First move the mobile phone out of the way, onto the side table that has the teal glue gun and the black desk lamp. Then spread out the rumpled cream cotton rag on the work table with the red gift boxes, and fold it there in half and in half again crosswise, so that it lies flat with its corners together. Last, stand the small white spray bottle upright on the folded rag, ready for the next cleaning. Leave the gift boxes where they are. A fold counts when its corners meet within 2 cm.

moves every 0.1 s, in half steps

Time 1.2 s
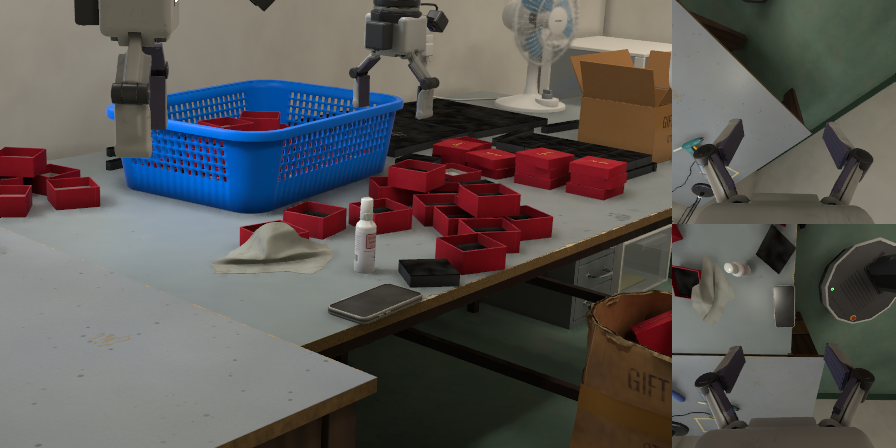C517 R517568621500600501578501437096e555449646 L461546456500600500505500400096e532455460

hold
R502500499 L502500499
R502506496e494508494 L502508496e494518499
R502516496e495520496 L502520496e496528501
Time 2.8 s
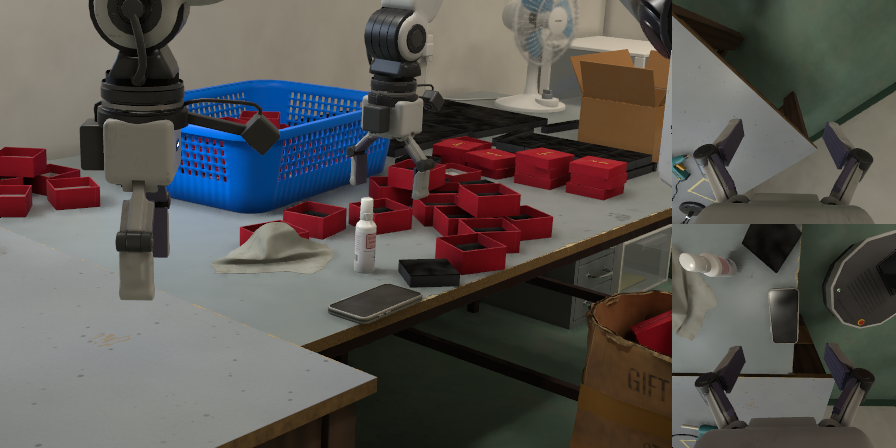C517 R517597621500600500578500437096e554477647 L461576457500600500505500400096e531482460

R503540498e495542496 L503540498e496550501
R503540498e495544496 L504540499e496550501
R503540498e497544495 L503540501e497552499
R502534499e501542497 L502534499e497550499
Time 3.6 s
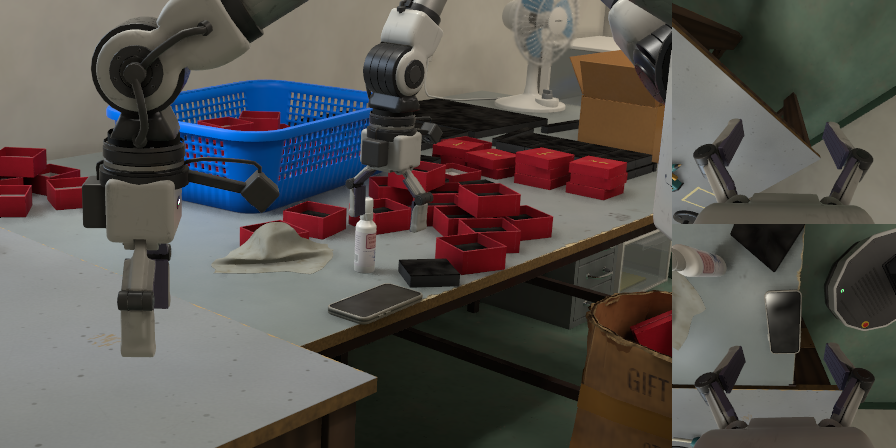C517 R517608621500600500578500437096e556489647 L462586457500600500505500400096e532495460

hold
hold
R501542497500500500496
R499584496500500500492
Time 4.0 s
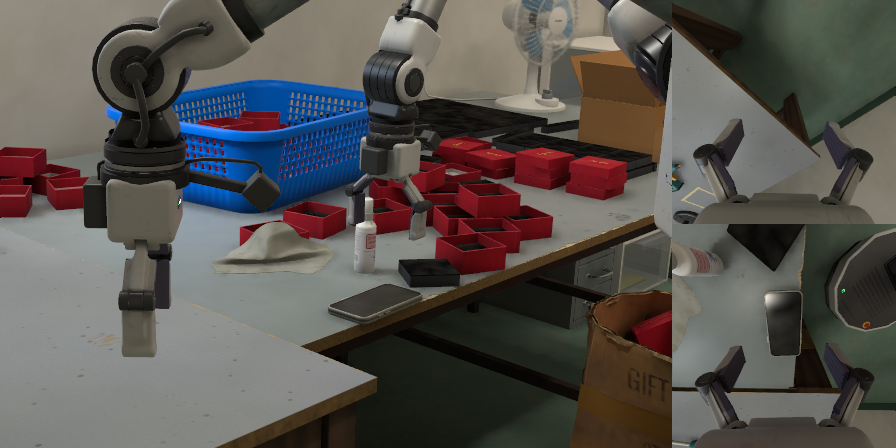C517 R517614621500600500578500437091e553491646 L462586457500600500505500400096e532495460

R498606494
R497598492500502500500
R501574494
R504548495 L505498497
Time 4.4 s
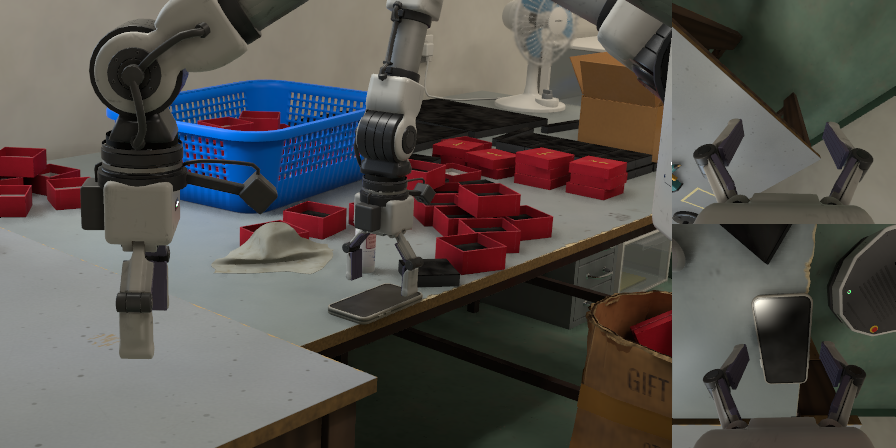C517 R516632620501600500577500436088e538503638 L461586457500600500505500400096e532495460

R505532497
R503526498
R502518499 L502500499
hold
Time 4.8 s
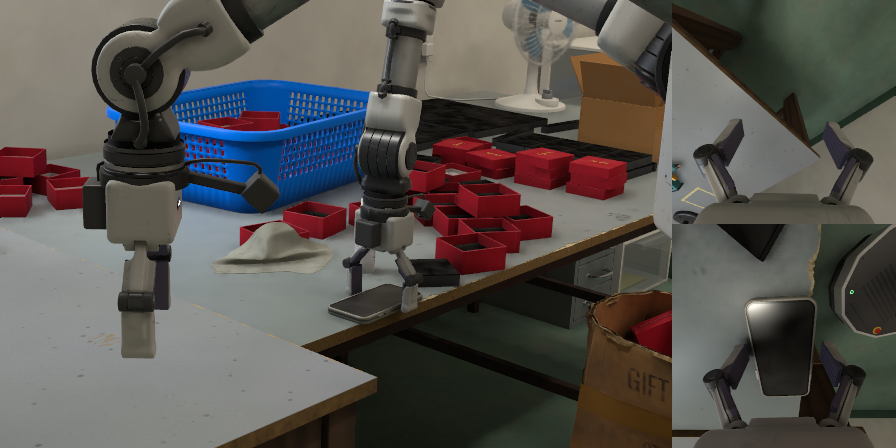C517 R516637620500600500577500437088e534507636 L461586457500600500505500400096e532495460

hold
hold
hold
R503498498500500500472
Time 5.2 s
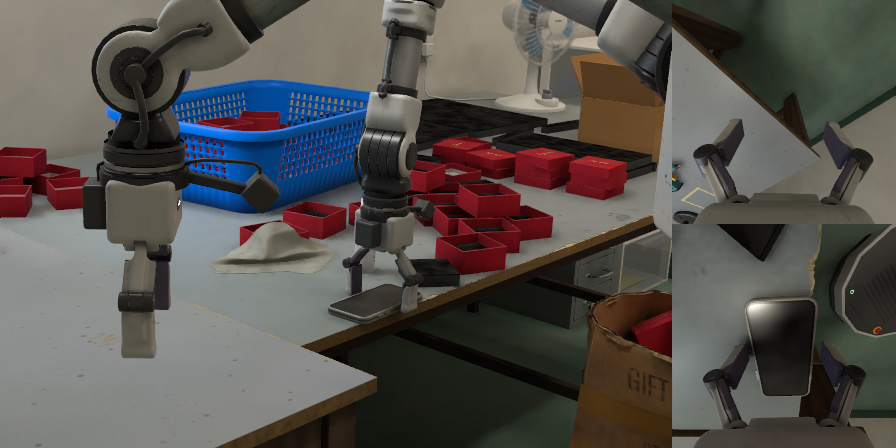C517 R516637620500600500577500437088e534507636 L462586457500600500505500400096e532495460

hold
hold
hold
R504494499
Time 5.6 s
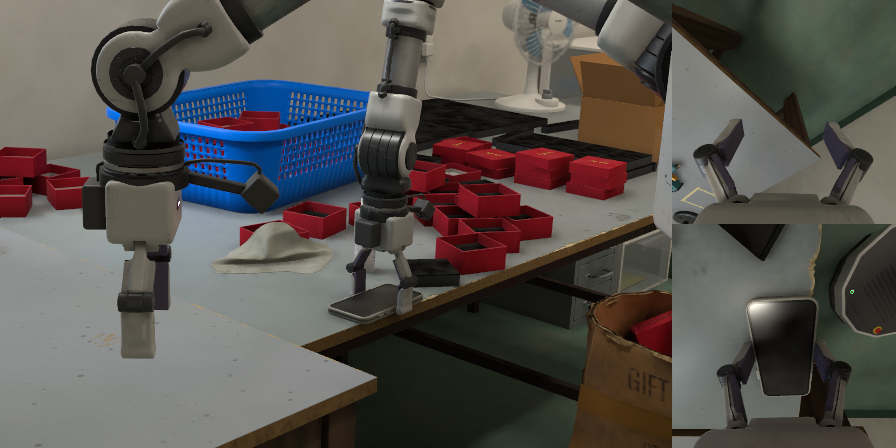C517 R516637620500600500577500437072e534507636 L461586457500600500505500400096e532495460

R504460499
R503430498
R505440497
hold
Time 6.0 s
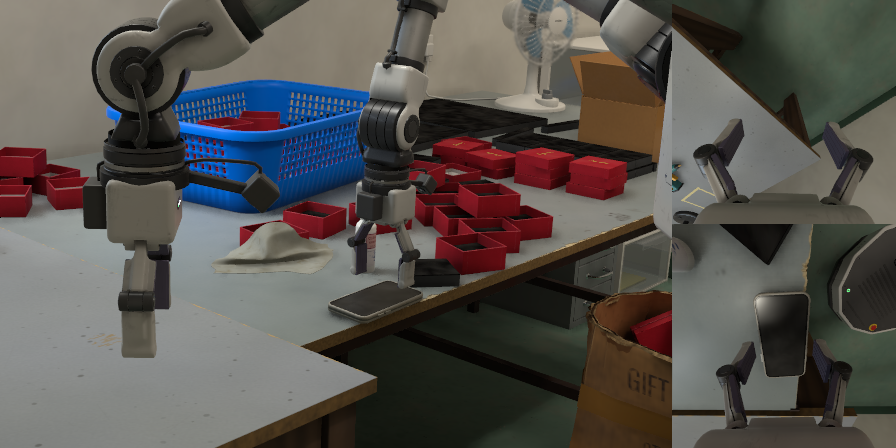C517 R517627620500600500577500436073e541500640 L462586457500600500505500400096e532495460

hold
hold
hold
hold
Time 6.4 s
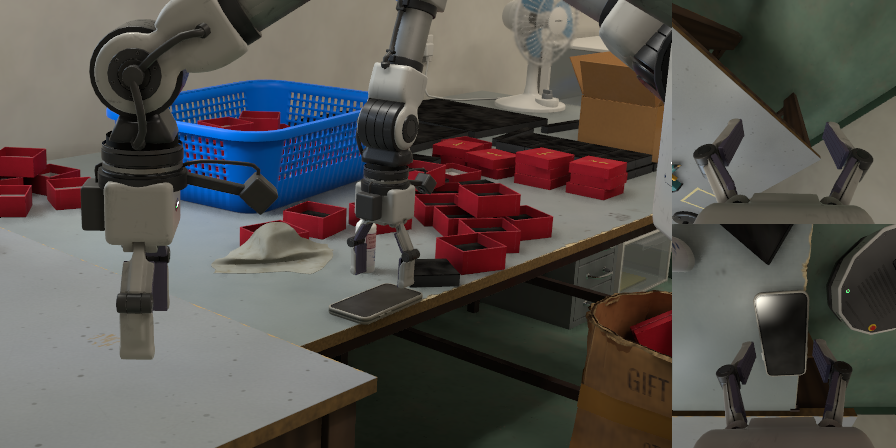C517 R516627620500600500577500437073e541500640 L461587457500600500505500400096e532495460

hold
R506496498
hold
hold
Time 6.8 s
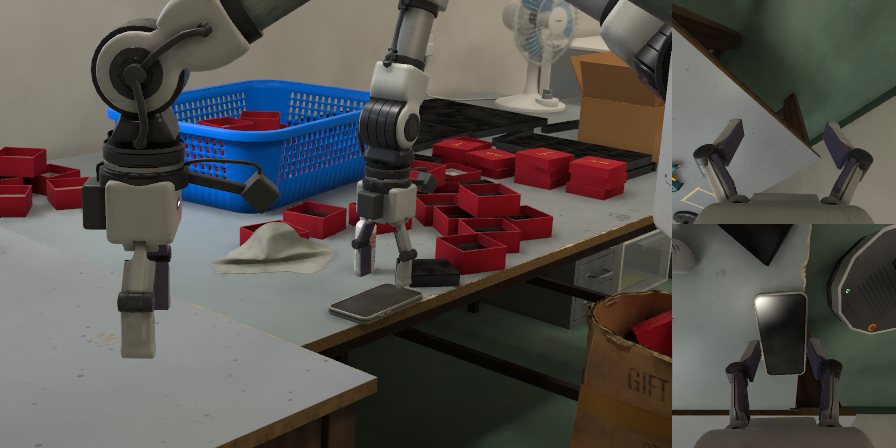C517 R517627620500600500577500437060e541500640 L461586457500600500505500400096e532495460

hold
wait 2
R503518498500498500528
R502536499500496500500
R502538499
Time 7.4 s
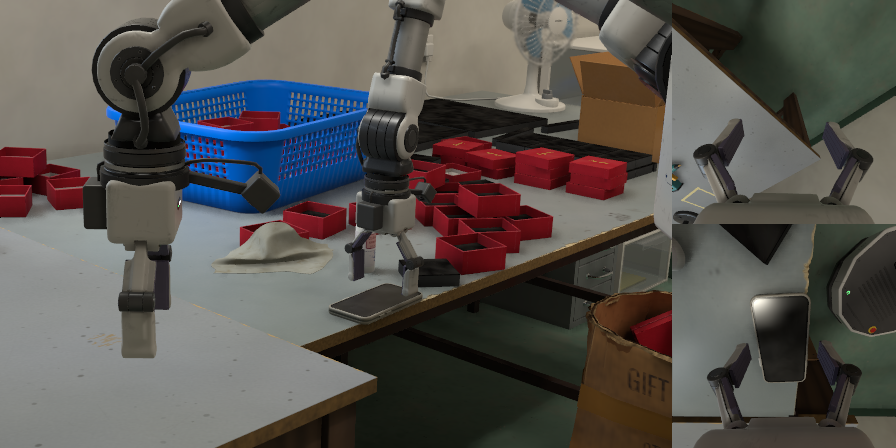C517 R517631620501600500578500438089e538503639 L462586457500600500505500400096e532495460

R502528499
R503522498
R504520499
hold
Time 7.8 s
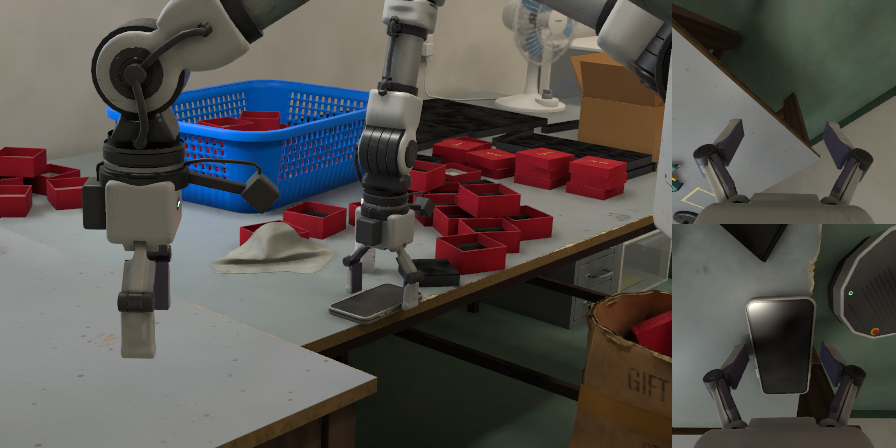C517 R517636620501600500578500438088e535507637 L462586457500600500505500400096e532495460

R503504498
hold
R503498498
hold
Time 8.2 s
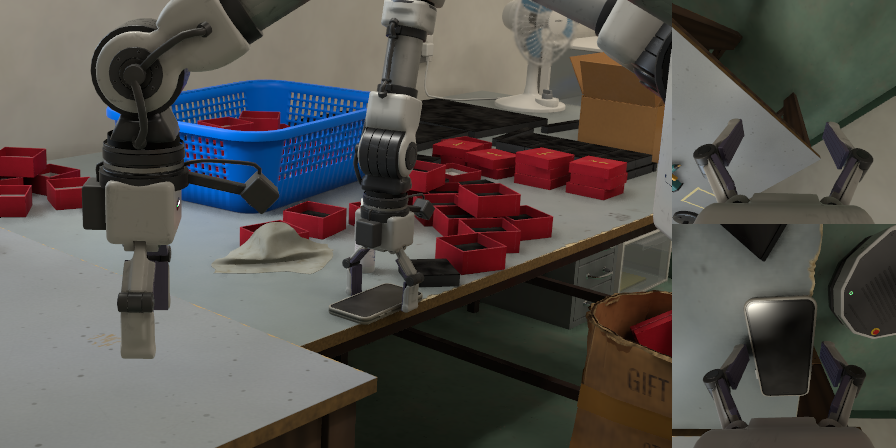C517 R517637620500600500578500438088e534507637 L461586457500600500505500400096e532495460

R504498499499500503472
hold
R503498498500500500500
hold
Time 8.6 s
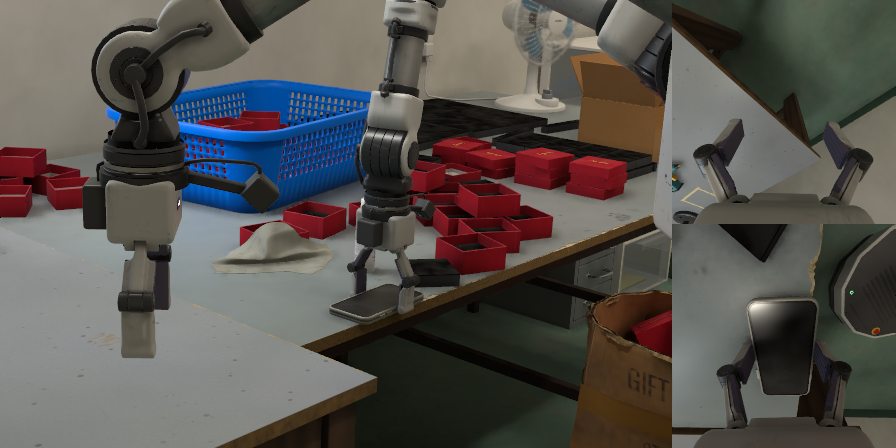C517 R517637620500600500578500438072e535507637 L462586457500600500505500400096e532495460

hold
hold
R504478499
R504440499
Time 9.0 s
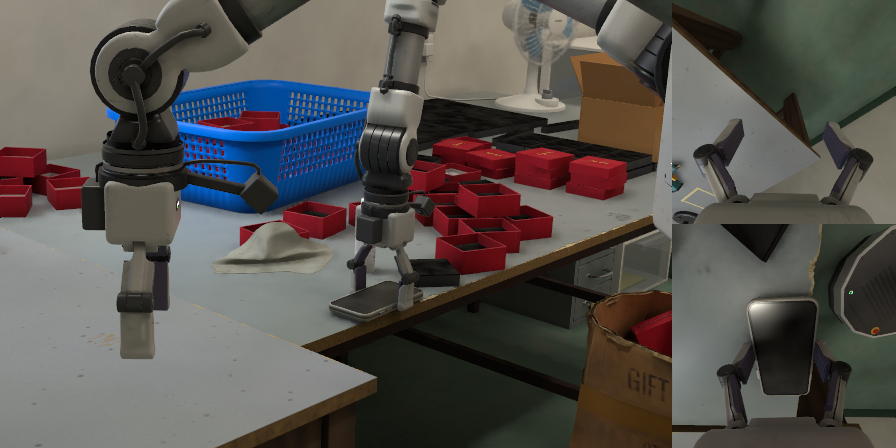C517 R516634620500600500578500438072e535506638 L461587457500600500505500400096e532495460

R503432498
R507458496
hold
R502498499
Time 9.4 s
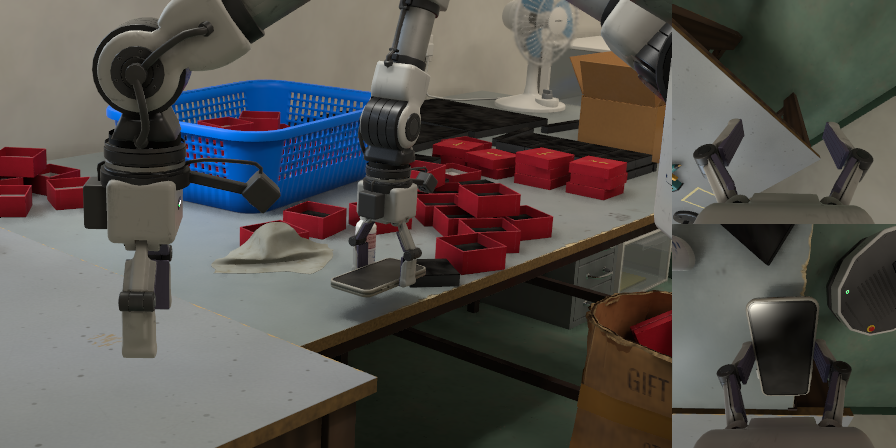C517 R517627620500600500578500438072e541500640 L462586457500600500505500400096e532495460

hold
R498494494
R478484467
R452474436
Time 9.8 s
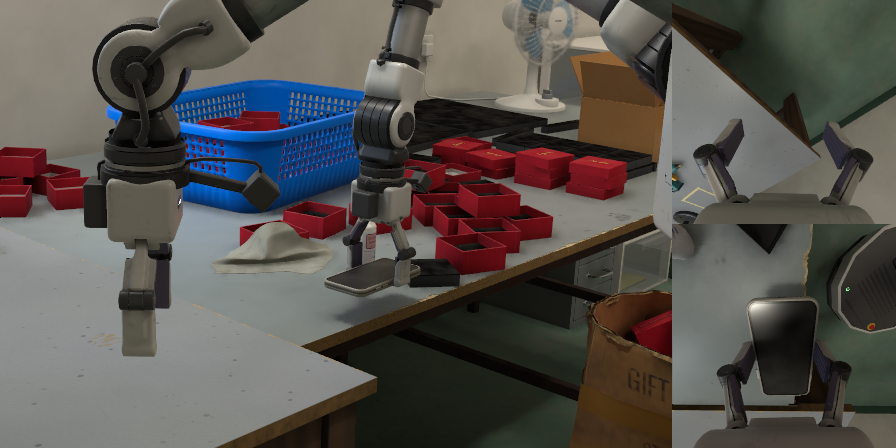C517 R513625616500600500578500438072e539498636 L462586457500600500505500400096e532495460

R436480418
R433490413
R432498416
R433500417
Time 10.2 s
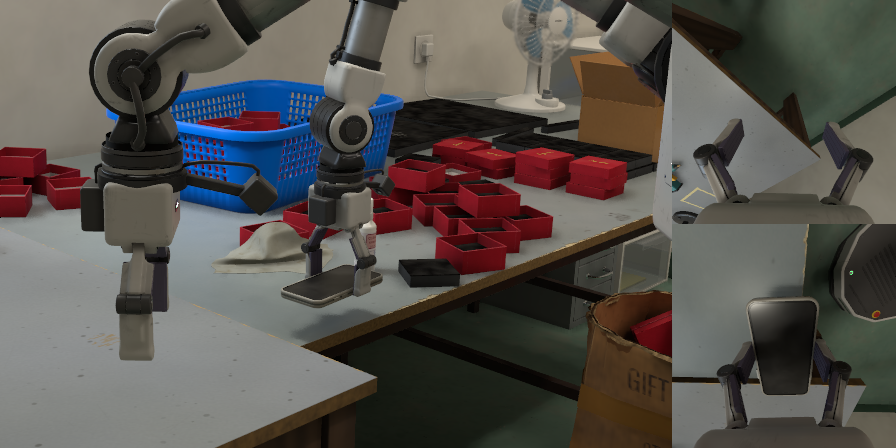C517 R499624599501600501578500438072e528495607 L461587457500600500505500400096e532495460

R435502416
R434502414
R432502416
R432504416
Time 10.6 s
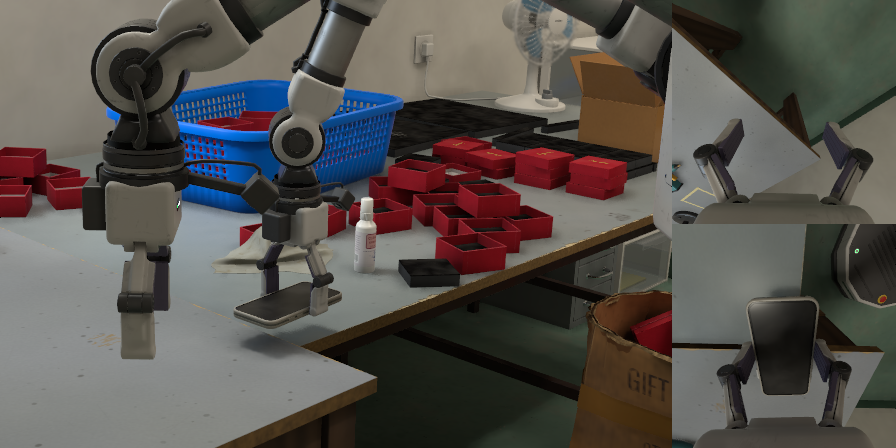C517 R484625582501600501578500438072e523500585 L461586457500600500505500400096e532495460

R432502416
R432504416
R434508419
R440516424
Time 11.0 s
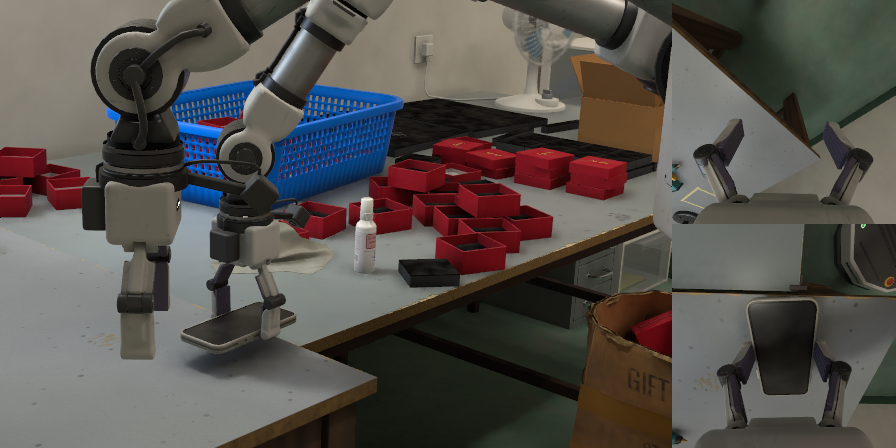C517 R470627565501600501578500438072e521509571 L461586457500600500505500400096e532495460

R457520447
R477524472
R491524489
R497524495
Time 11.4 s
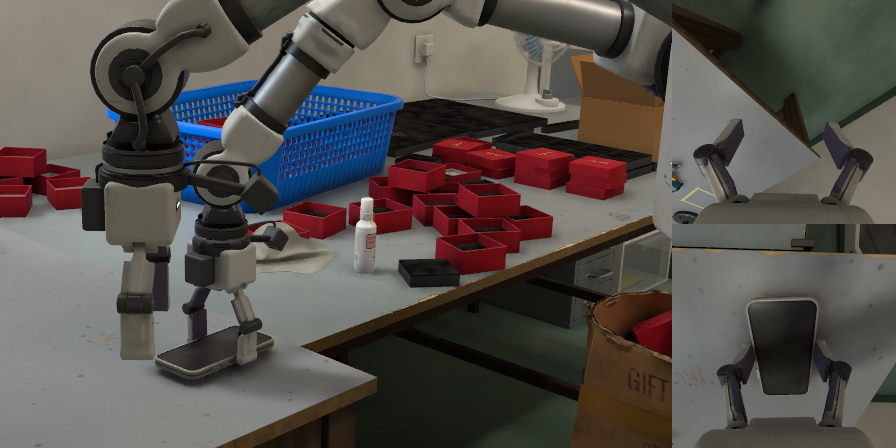C517 R465632559500600500578500438072e519518567 L461586457500600500505500400096e532495460

R499514498
R500506500500500500516
R503500501500500500500
hold
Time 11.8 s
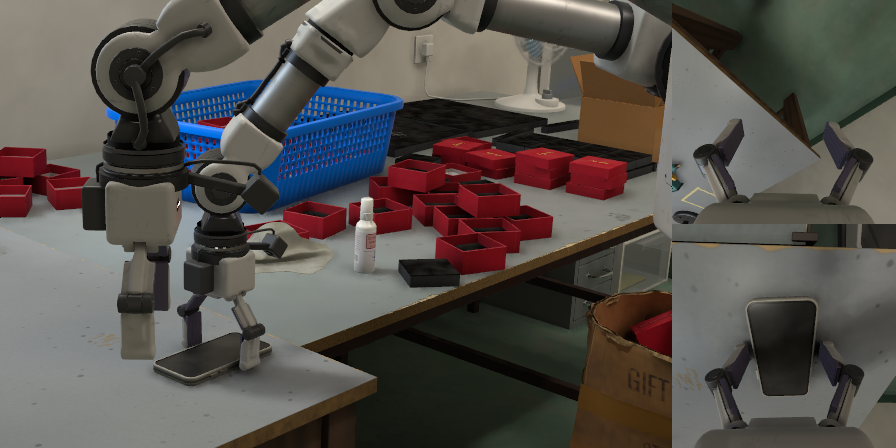C517 R465634558500600500578500438088e518521567 L462586456500600500505500400096e532495460

hold
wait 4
R501500502
hold
R502498503
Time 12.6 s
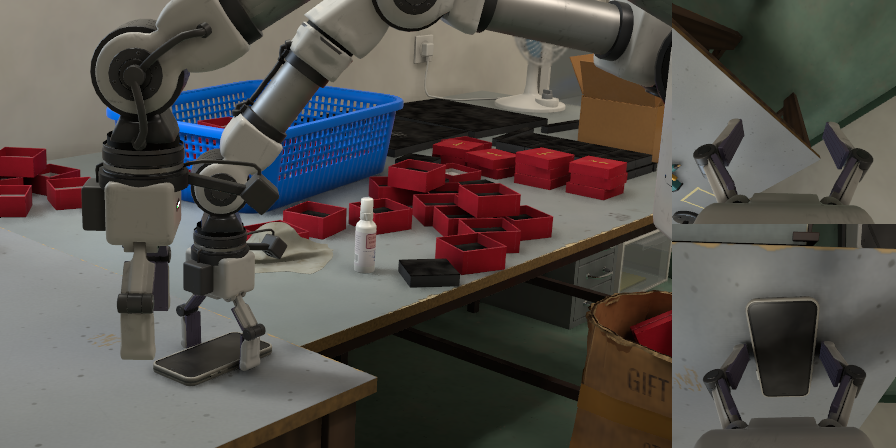C517 R465634558500600500578500438088e518521567 L461586457500600500505500400096e532495460

hold
hold
hold
R502456511
R503418527500498500497
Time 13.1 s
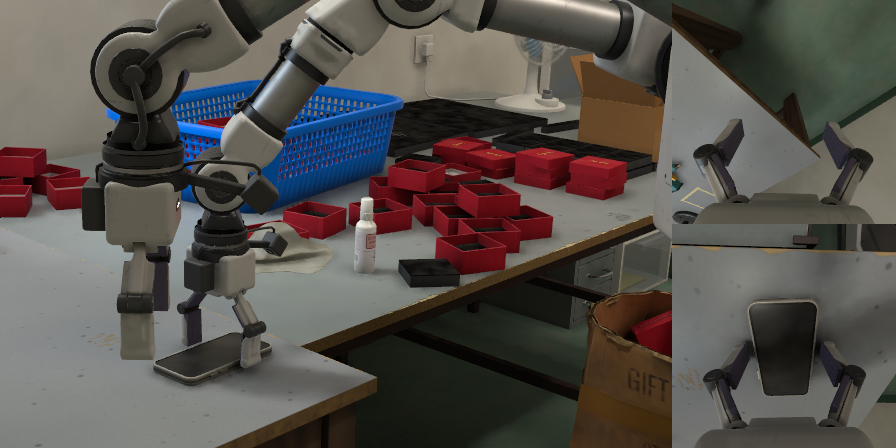C517 R465631559500600500578500438088e519518567 L461587457500600500505500400096e532495460

R506412556500496500497
R510432584500490500494
R509458604500484500500
R510476613502478499496
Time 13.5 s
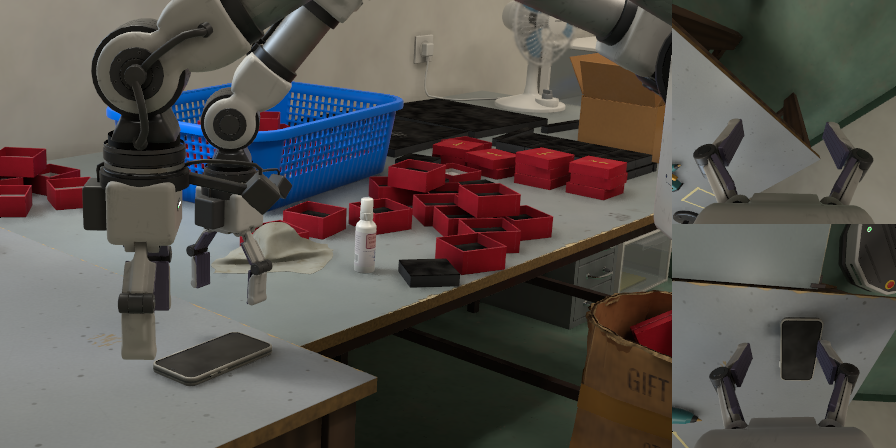C517 R466617574499600499582500443081e521505579 L462586456500600500505500400096e532495460

R510486616502476499500
R511488615502474499496
R511488615502474499500
R511488615503474501496
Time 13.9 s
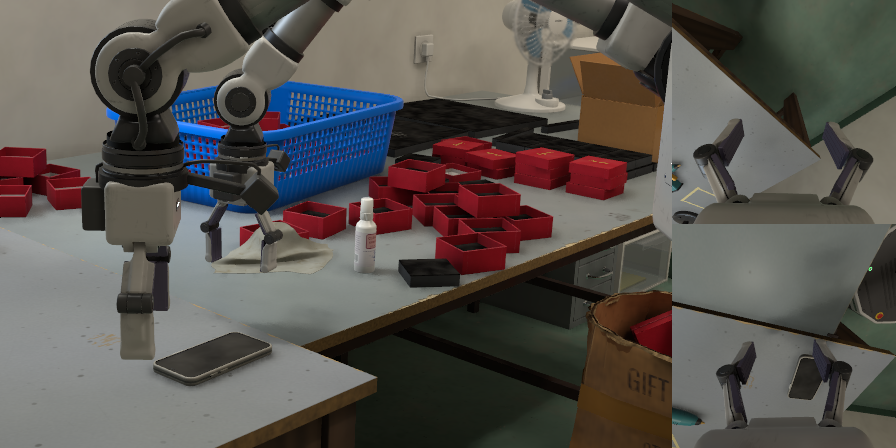C517 R468615598500600499591500459073e523502598 L461586457500600500505500400096e532495460

R510488616503476501500
R511488615503476501495
R511488615502474499500
R510488616504474499496
